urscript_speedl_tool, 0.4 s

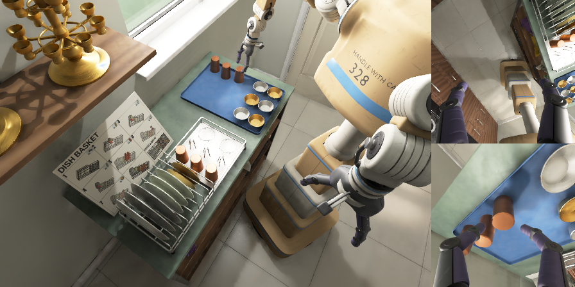R 141 903 1057, -24 97 -7, 26 0 -97, 63, tips 0 -40 146, 0 40 146. L 243 510 155, 0 100 0, -52 0 86, 126, tips 0 75 146, 0 -74 147. Base. Camera 1848, 1 85 53, 100 -1 0

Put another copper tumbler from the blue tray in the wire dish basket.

speedl(in_tool([0.017, -0.002, 0.079, 0.01, 0.03, 0.00]), a=5) # right
rq_move(128) # right
set_thumb([0.000, 0.000, 0.000]) # right
set_index([0.000, 0.000, 0.000]) # right
speedl(in_tool([0.002, 0.001, 0.000, 0.00, 0.00, 0.00]), a=5) # left
rq_move(0) # left
set_thumb([0.000, 0.000, 0.000]) # left
set_index([0.000, 0.000, 0.000]) # left
set_base([0.000, 0.000, 0.000])
